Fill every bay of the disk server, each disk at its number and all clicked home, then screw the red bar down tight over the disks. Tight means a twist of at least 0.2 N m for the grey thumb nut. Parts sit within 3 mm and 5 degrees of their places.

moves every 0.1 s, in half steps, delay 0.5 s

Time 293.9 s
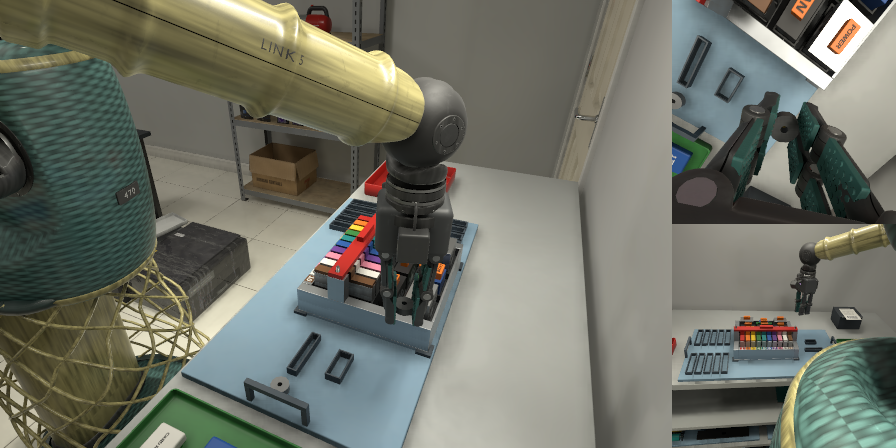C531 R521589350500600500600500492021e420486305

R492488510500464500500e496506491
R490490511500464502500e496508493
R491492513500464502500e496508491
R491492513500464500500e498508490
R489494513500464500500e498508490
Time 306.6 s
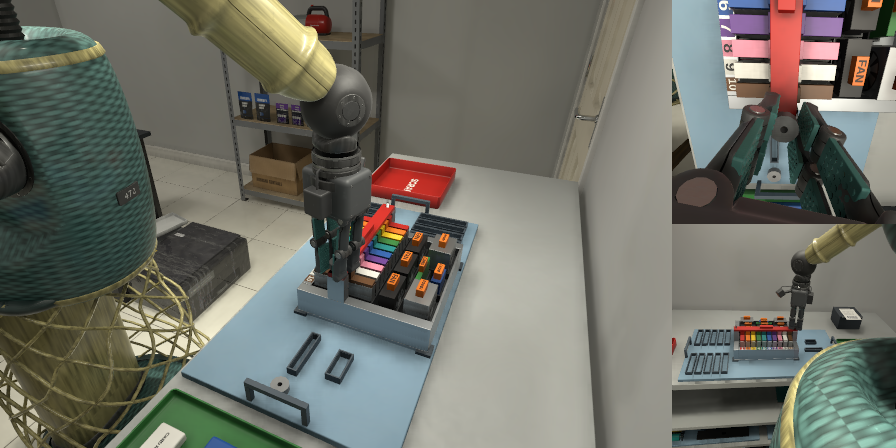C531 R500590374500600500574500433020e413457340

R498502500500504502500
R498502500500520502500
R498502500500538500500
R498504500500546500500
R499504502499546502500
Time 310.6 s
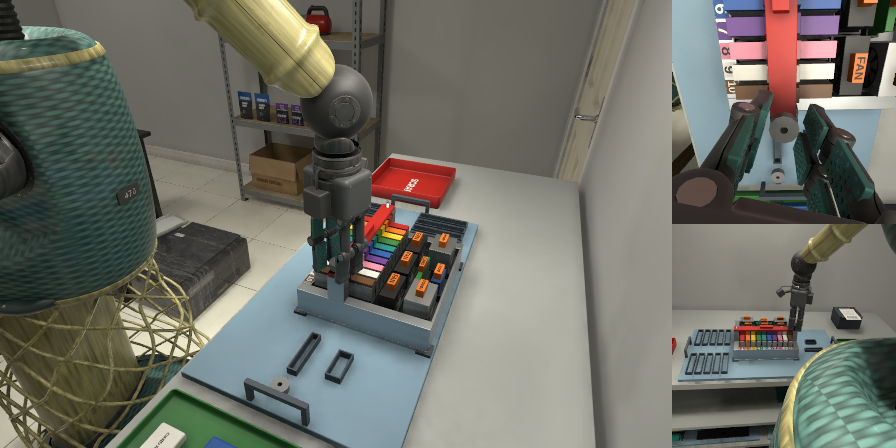C531 R500590374500600501577500437033e413451357

R500500502500440500500
R500500500500442500500
R500500500500440502500
R500500500500440502500
R500500502500440500500
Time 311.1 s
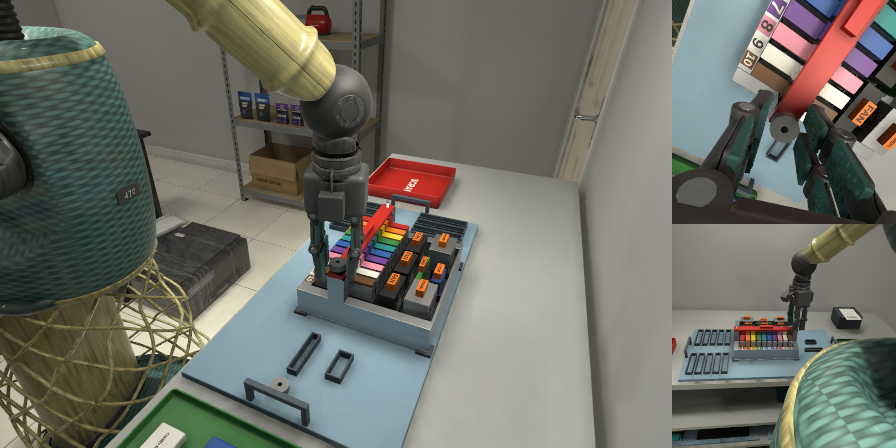C531 R500590374500600500599500490033e413455344

R500500502500440500500
R500500502500440500500
R500500500502440500500
R500500500502440500500
R498500500500440500500
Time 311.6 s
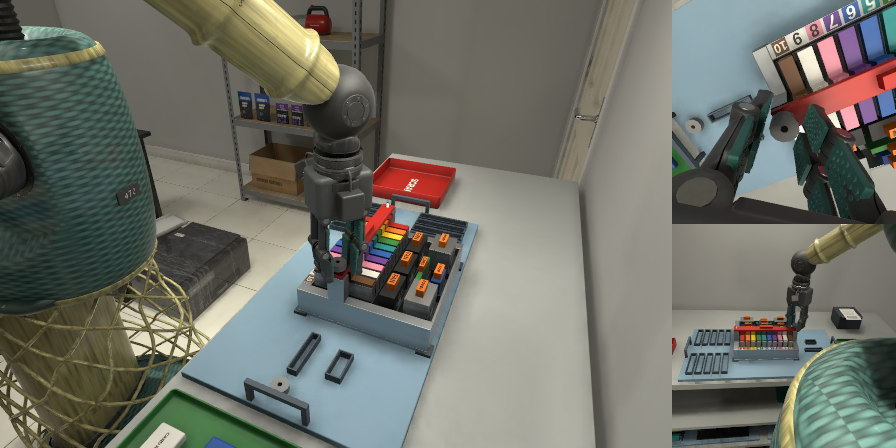C531 R500590374499600500589501546033e413461332

R499500502500440500500
R500500502500442500500
R502500500500440500500
R500500500500440500500
R499500502500446500500
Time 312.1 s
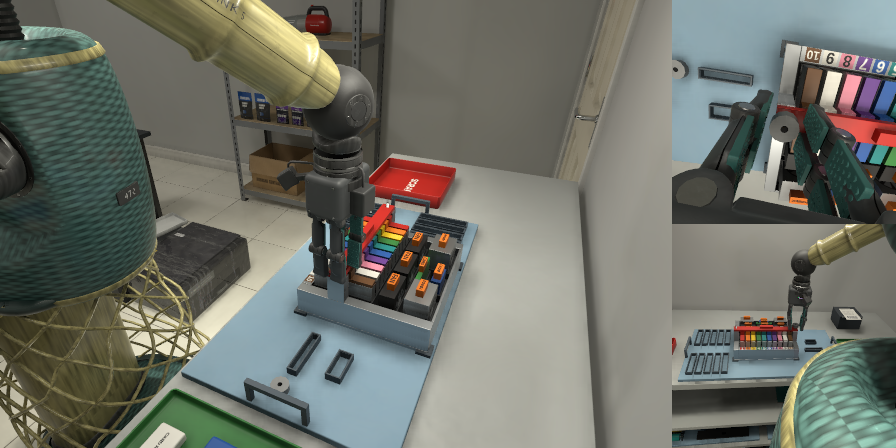C531 R500590374499600500543500590033e414469320

R498500500500468500500
hold
hold
hold
hold
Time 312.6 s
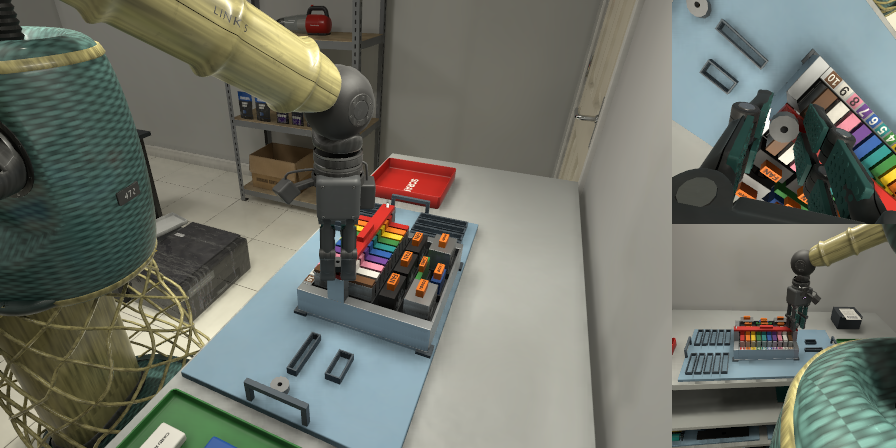C531 R500590374499600500494500600033e415474314

hold
hold
R500500502500500500467
hold
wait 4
R500498500
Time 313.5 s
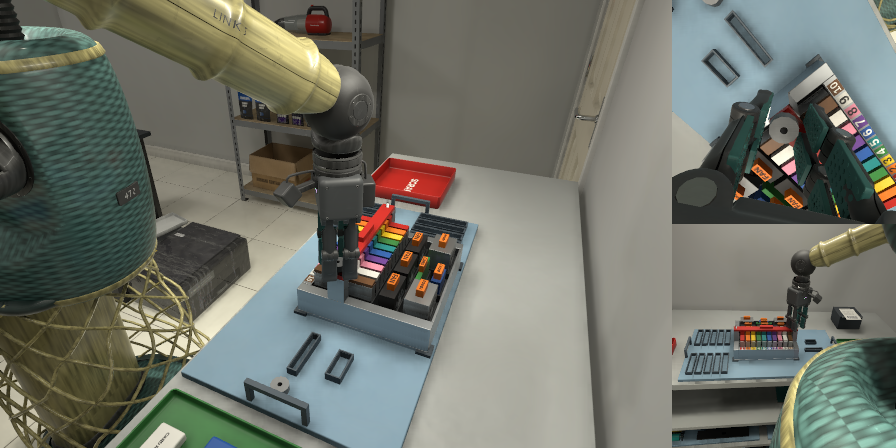C531 R500590374499600500485500599031e415476312

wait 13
R500498500500508500500
R500498502500536500500
R500498502500564500500
R500498502500576500500
R500498502500578500500
R499498502500578500500
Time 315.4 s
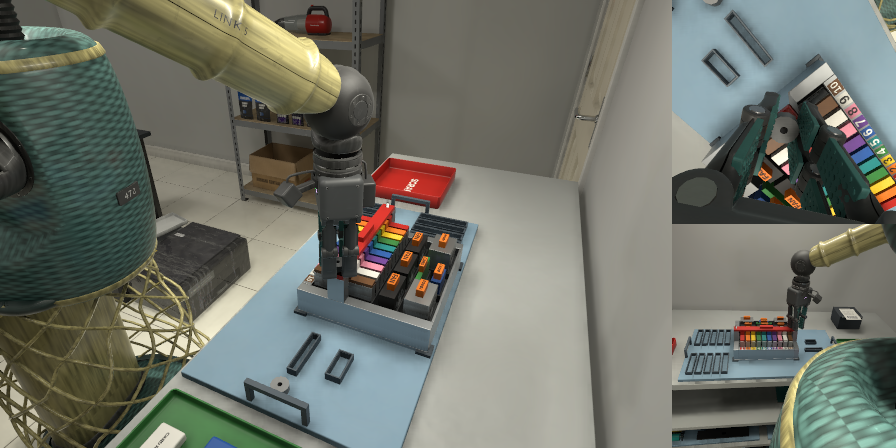C531 R500590374499600500485500599020e415475312

R499498502500578500500
R499498502500576500500
R500498502498572500500
R500498502498572500500
R500498502500572500500
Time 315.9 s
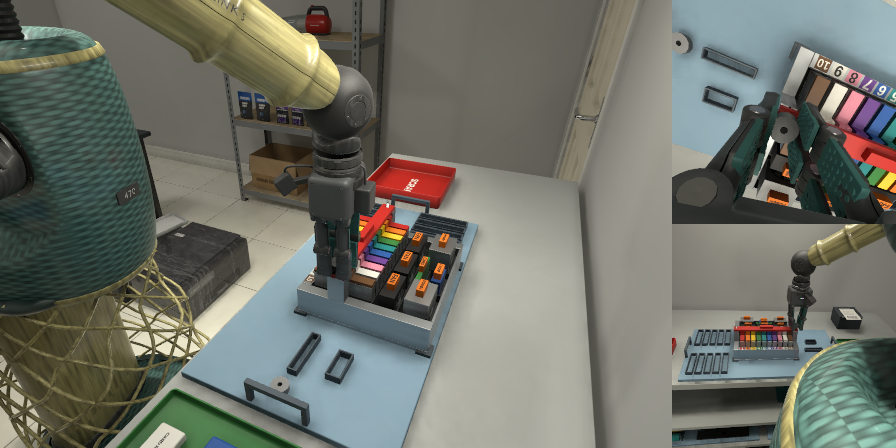C531 R500590374499600500540500592020e414467323

R500498502498570500500
R499498502498568500500
R499498502498566500500
R499498502498568500500
R500498502498568500500
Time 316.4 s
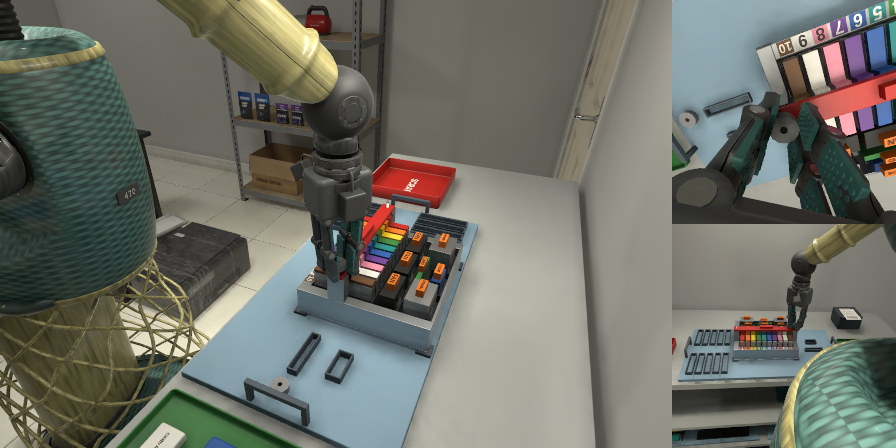C531 R500590374500600501593500536020e413455344

R500498502499566502500
R500498502500564500500
R500498502498564500500
R500498500499564502500
R500498502500564500500
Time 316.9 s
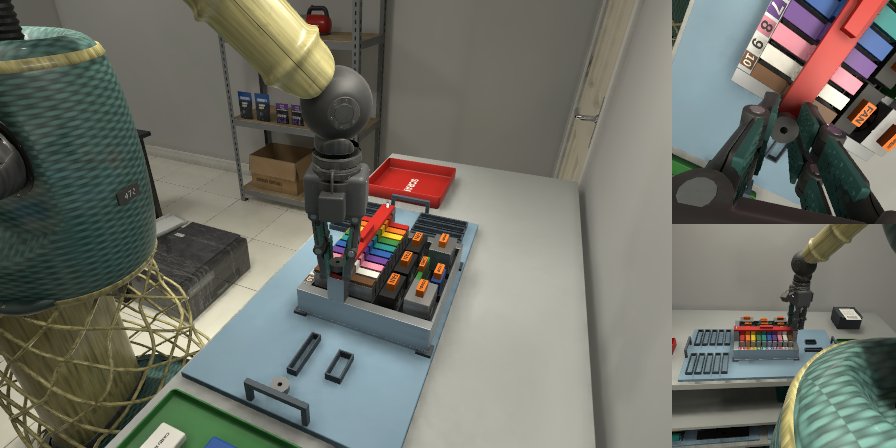C531 R500590374500600501597500478020e413450360

R498498500498562500500
R498498500498562500500
R499498502500562500500
R499498502500544500500
R498498500498516500500
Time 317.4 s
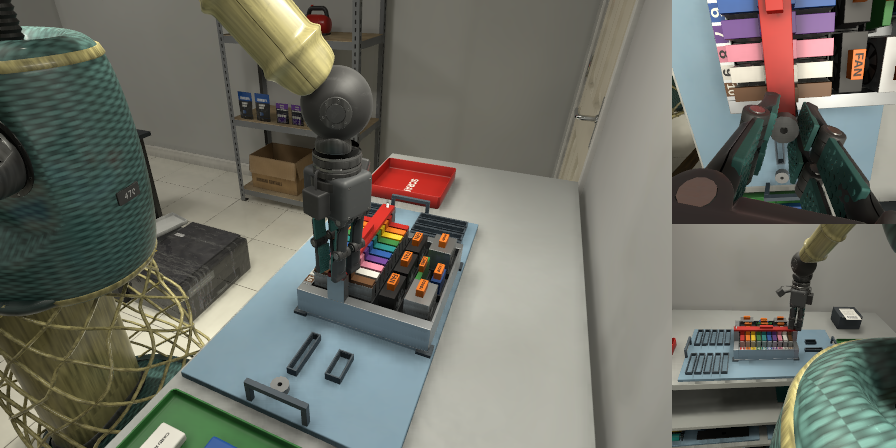C531 R500590374500600501560500420020e415448382

hold
hold
R500500500500500500515
R500500500500500500512
hold
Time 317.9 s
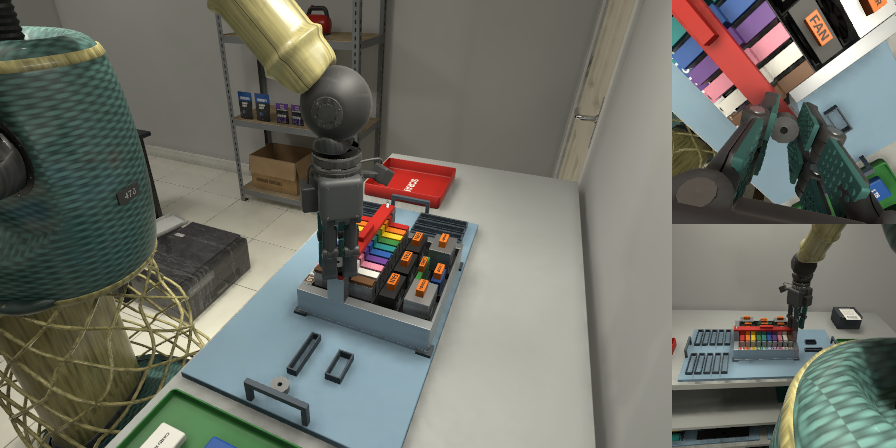C531 R500590374500600500515500401020e416449395

hold
hold
hold
hold
hold
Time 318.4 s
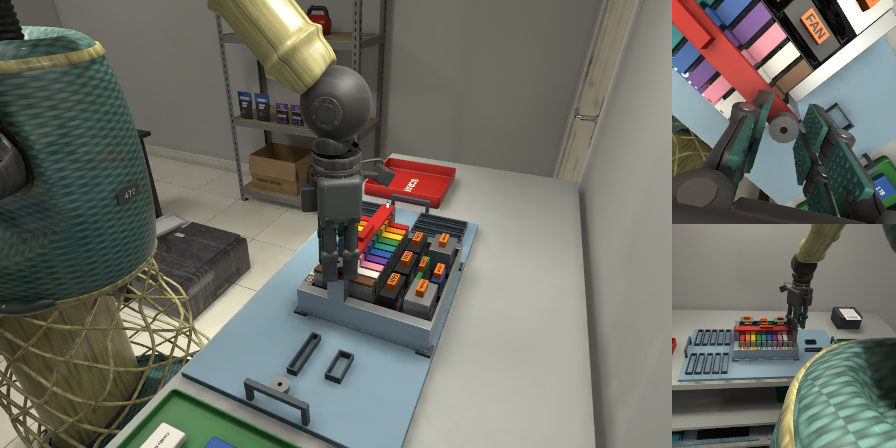C531 R500590374500600500514500401033e416449395

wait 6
R498498500500492500500
R498498500500470500500
R500500500500448500500
R500500500500440500500
R500500500500440500500
R500500502500440500500
R500500502502440500500
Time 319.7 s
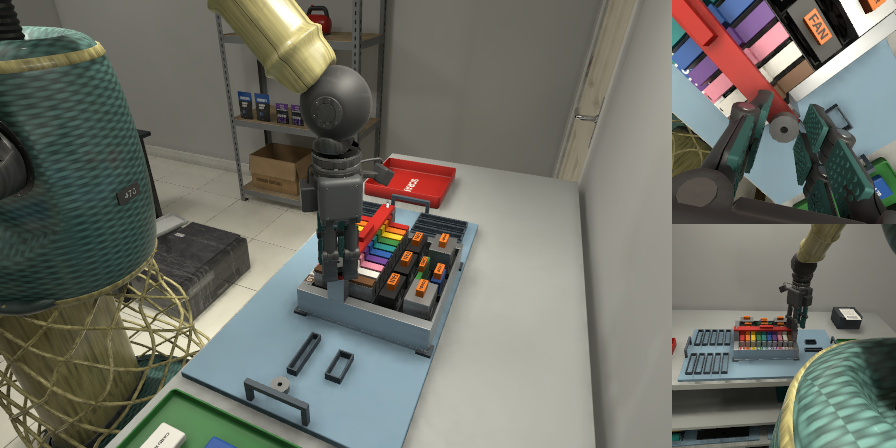C531 R500590374500600500520500402033e416449394

R500500500502440500500
R498500499500440500500
R498500500500440500500
R500500502500440500500
R502500500500440500500
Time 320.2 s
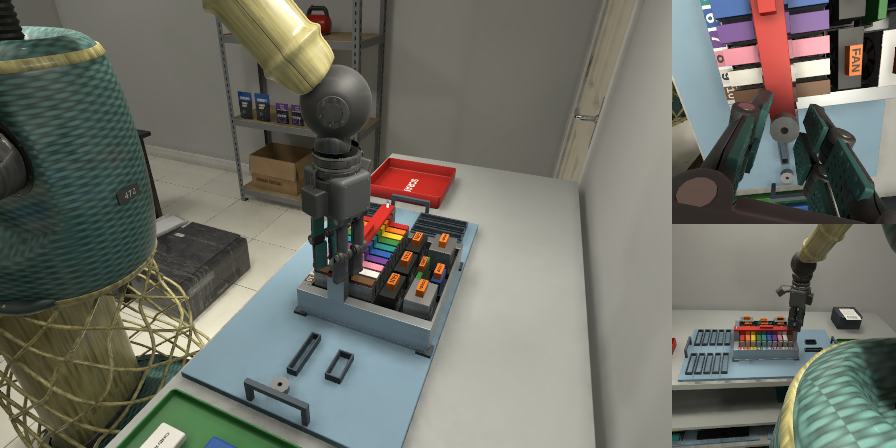C531 R500590375500600500570500428033e415448382

R500498500500440500500
R500498500500440500500
R500500502500440500500
R500502500500440502500
R500500500500440500500
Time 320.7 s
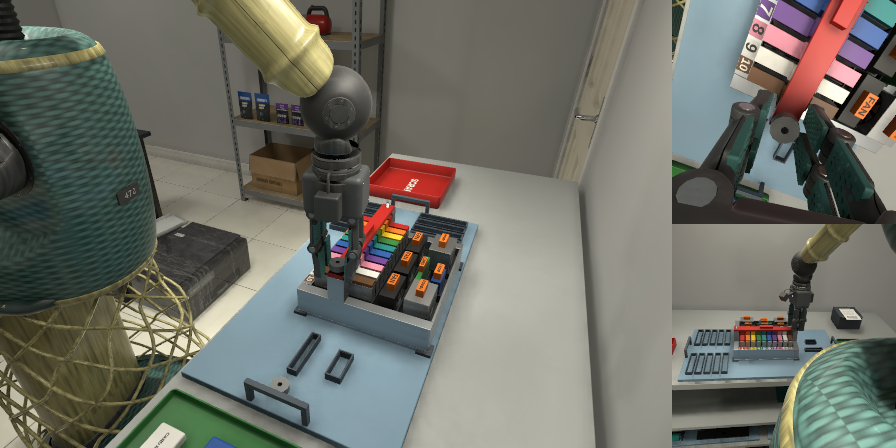C531 R500590374500600501599500484033e414449364

R500500500500442500500
R498500500500440500500
R499500502502440500500
R498500500500442500500
R498498500500440500500
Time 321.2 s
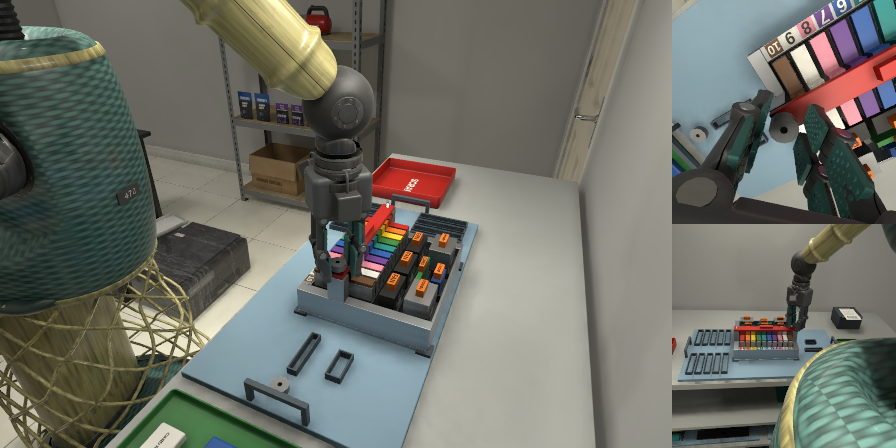C531 R500590374499600501591500541033e413453351

R500500502500440500500
R502500501500440500500
R502500500500442500500
R498500500500442502500
R499500502500440502500
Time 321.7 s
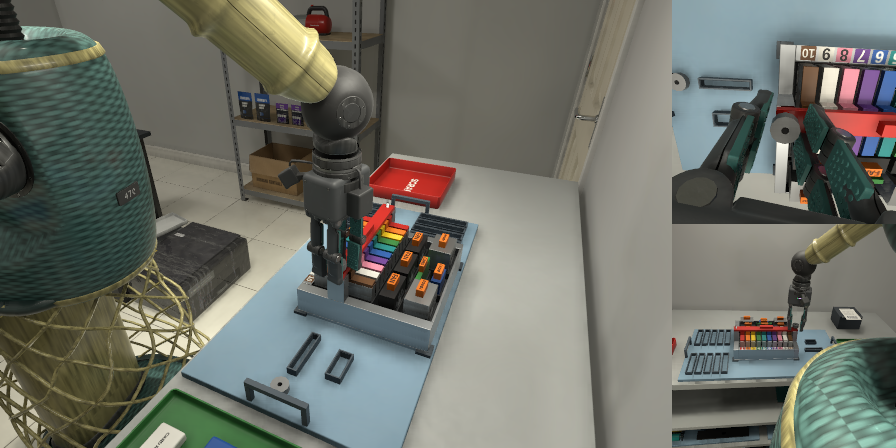C531 R500590374499600500558500581033e413457340

R500500500500448500500
R500500500500472500500
R500500502500492500500
hold
hold
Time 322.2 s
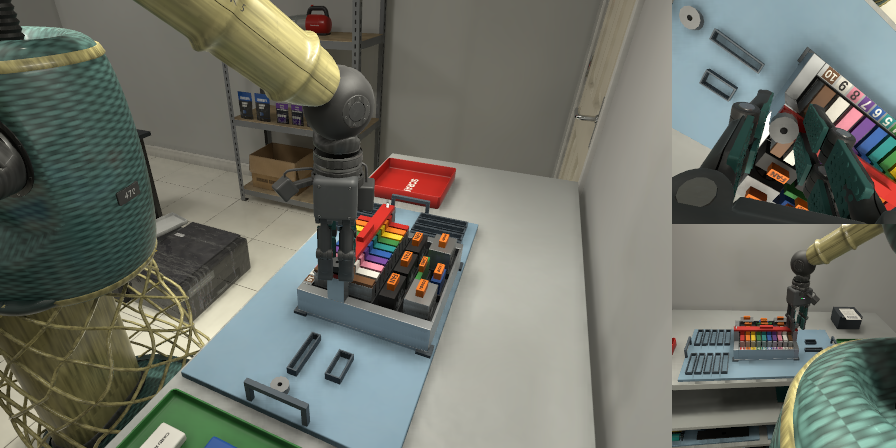C531 R500590374498600500504500600033e414463329

hold
R498498500
hold
hold
hold
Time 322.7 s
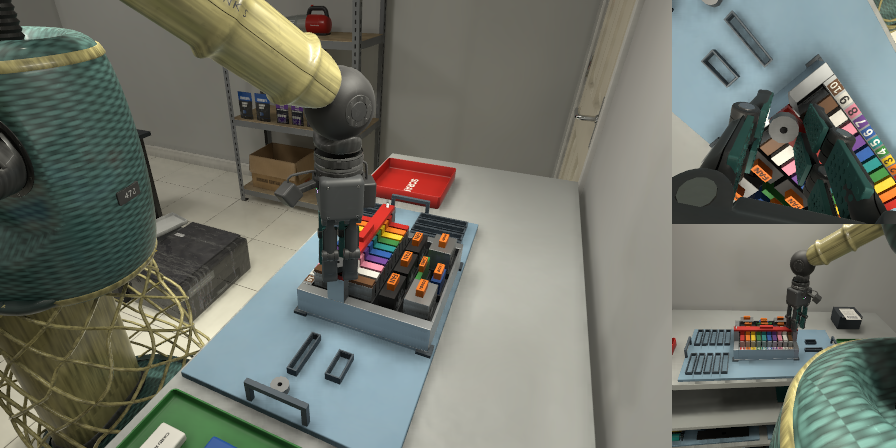C531 R500590374499600500485500599033e414466324

R500500500500500500467
hold
hold
hold
hold
hold
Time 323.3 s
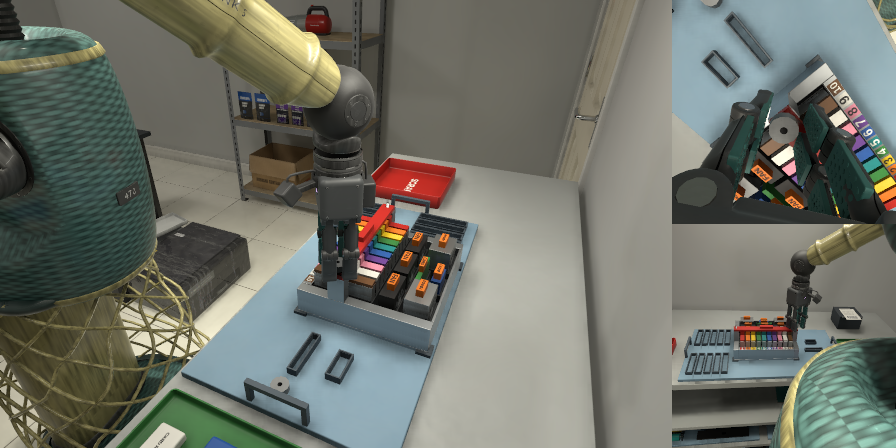C531 R500590374499600500486500599033e414466324

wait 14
R500500500500510500500
R500500502500538500500
R500500502500566500500
R500500502500576500500
R500500502498578500500
R500500502498576500500
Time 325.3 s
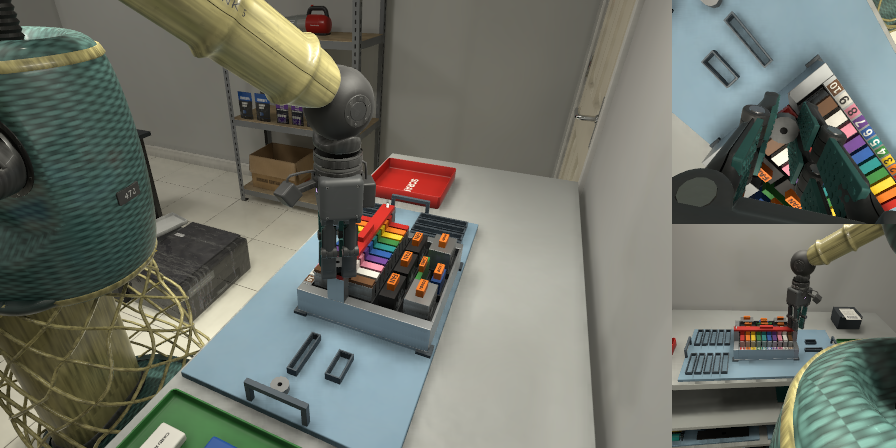C531 R500590374499600500486500599021e414466324

R500500502498574500500
R500500502498574500500
R500500502498572500500
R500500502498570500500
R500500502498568500500
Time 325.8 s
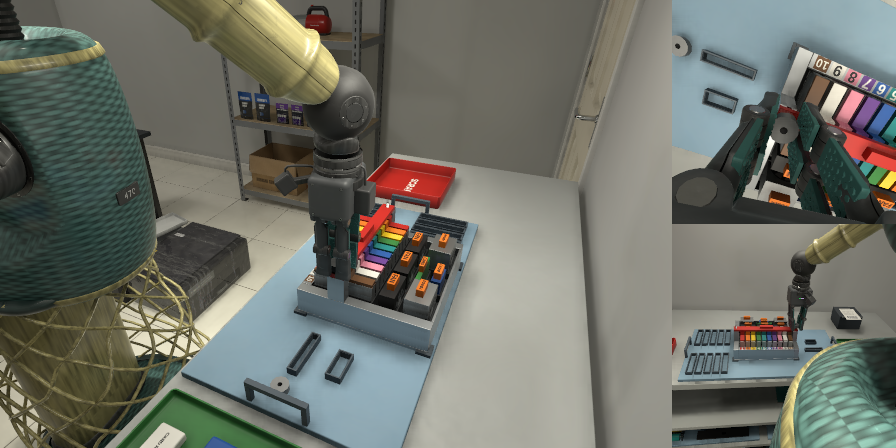C531 R500590374499600501548500588021e413456341

R500500500498568500500
R500500500498568500500
R500500502498566500500
R500498502498566500500
R500498502499566502500
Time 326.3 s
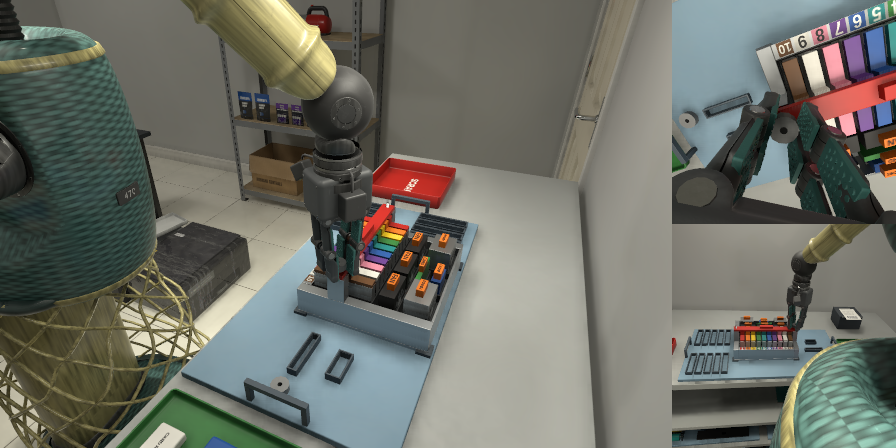C531 R500590374499600501591500542021e414451357

R500498502499564502500
R500498502498564500500
R500498500498562500500
R500498500500562500500
R500498500500562500500
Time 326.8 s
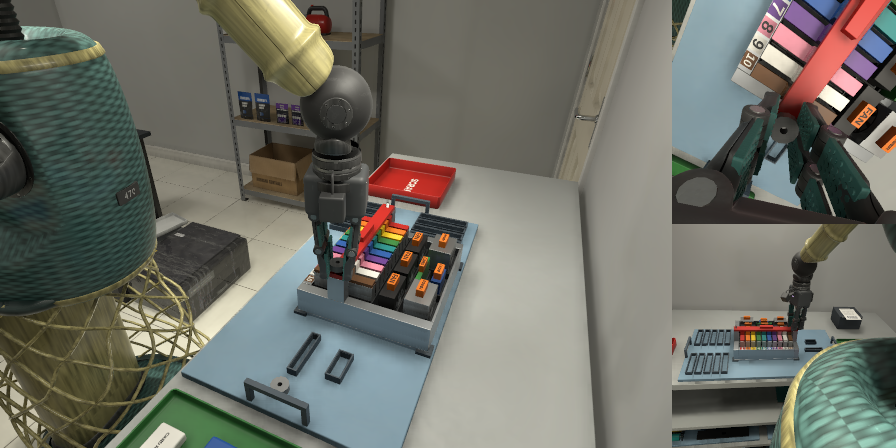C531 R500590374500600501598500479021e414448375

R500500500500500500500
hold
hold
hold
hold
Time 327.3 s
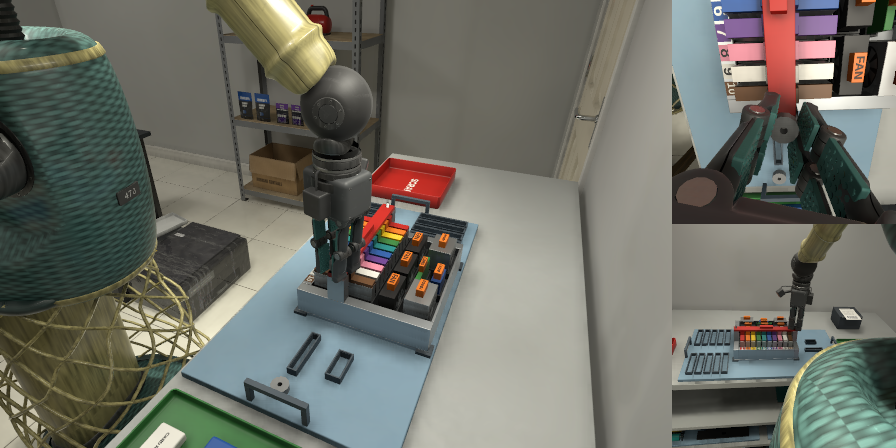C531 R500590374501600501568501426021e416449392

R500500500500500500515
R500500500500500500512
hold
hold
hold
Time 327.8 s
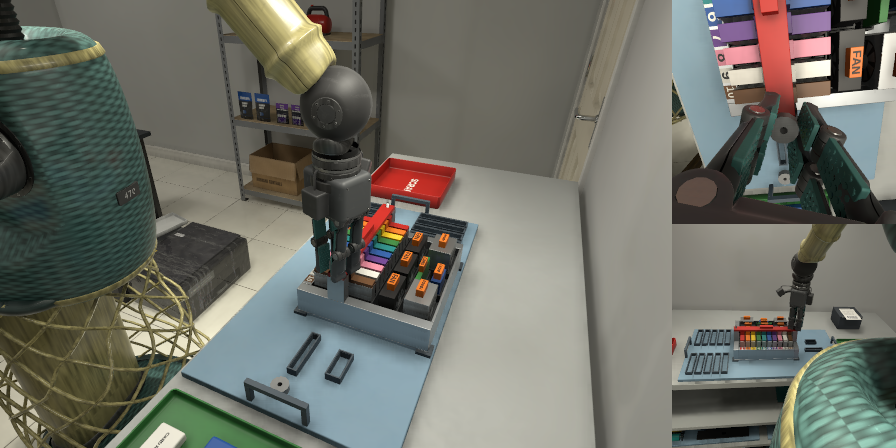C531 R500590374500600501567500426021e416449393

hold
hold
hold
hold
hold
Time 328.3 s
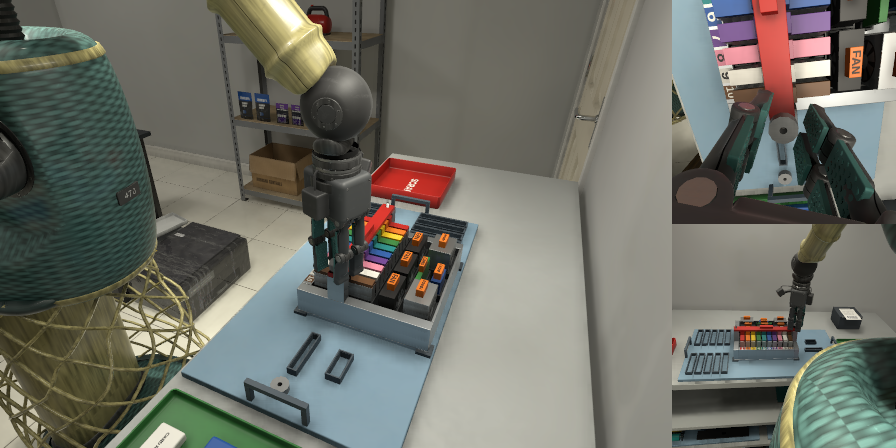C531 R500590374501600501567500426033e416449393

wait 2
Re497496470
Re494496442
Re494496435
Re494498435
Re496502435
Re496504433
Re496506433
Re496508433
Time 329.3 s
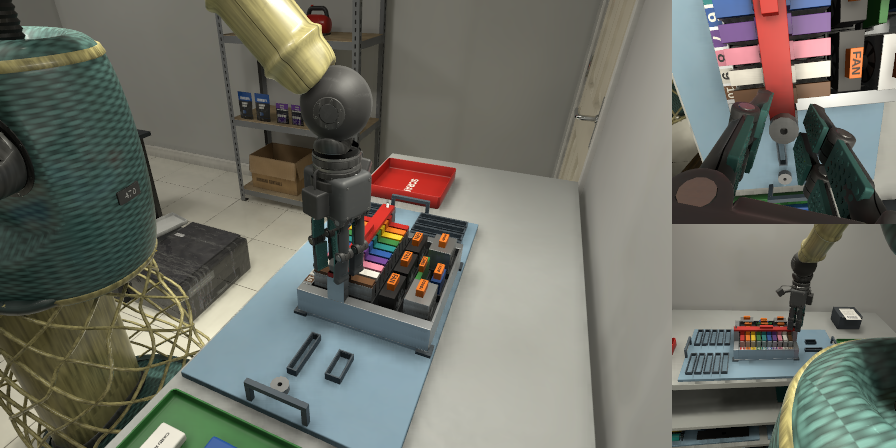C531 R500590374501600501567500426033e415448387

Re496510441
hold
hold
hold
R500500502500496500500
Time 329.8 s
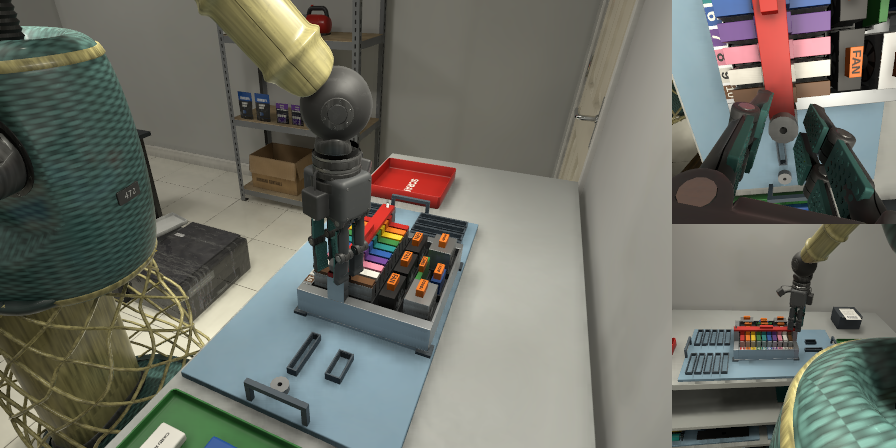C531 R500590374501600501567500426033e414449369

R500500500500476500500
R500500500500456500500
R498500500500448500500
R498500500500446500500
R500500500500446500500
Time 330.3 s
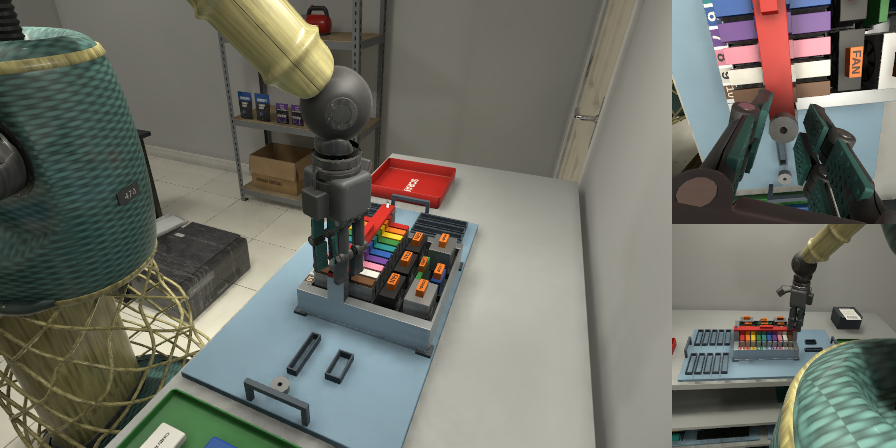C531 R500590374501600501568500426033e413450362

R500500500500446500500
R498500500500446500500
R498500500500446500500
R500498502502446500500
R500498502500446502500
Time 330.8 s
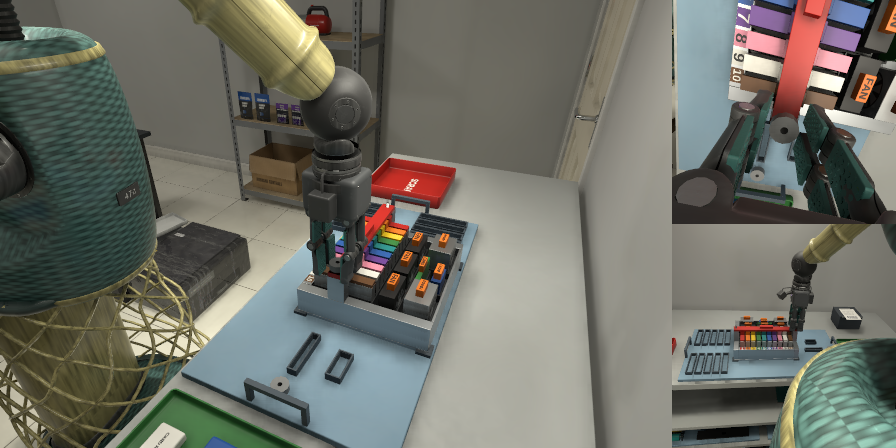C531 R500590374500600501590500457033e413452353

R500500500500446500500
R500502502500446500500
R500500500500446500500
R500500500500446500500
R500500500500446500500
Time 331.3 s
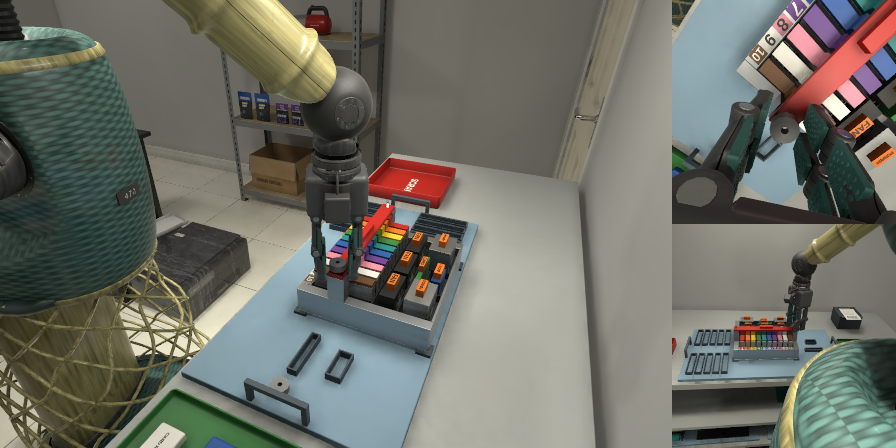C531 R500590374500600502600500508033e413456341

R500500502500448500500
R500500500500446500500
R500500502500446502500
R500500500500446502500
R500500500502446500500
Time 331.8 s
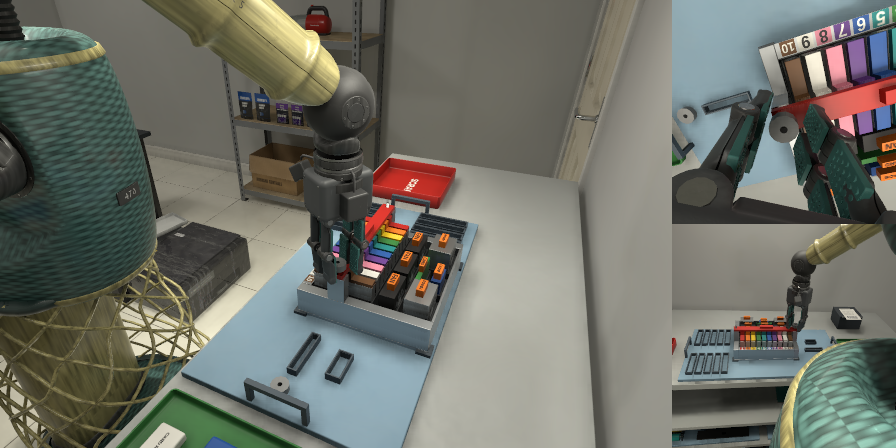C531 R500590374499600501582501557033e414461331

R498500500502446500500
R498500500500446500500
R500500502500446500500
R500500502500446500500
R500500500500446500500
